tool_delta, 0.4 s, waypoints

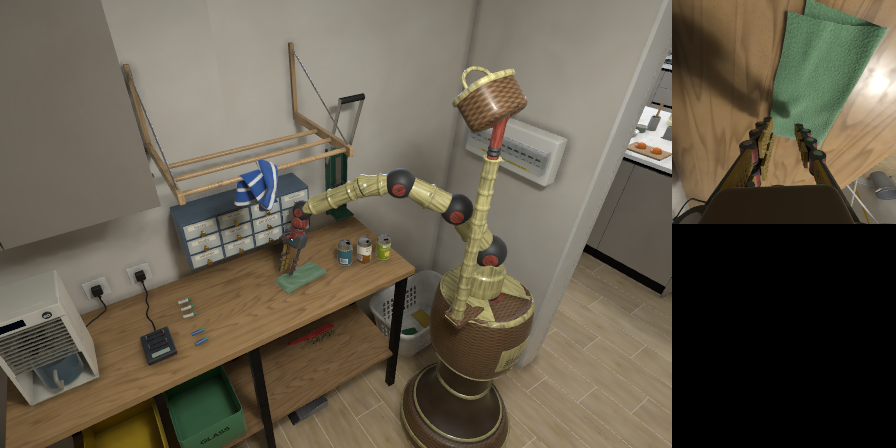R -213 1170 1343, -27 94 -19, 80 11 -60, 33. Camera 2130, 0 57 82, 100 0 0

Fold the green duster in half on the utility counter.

R497475520510486557500
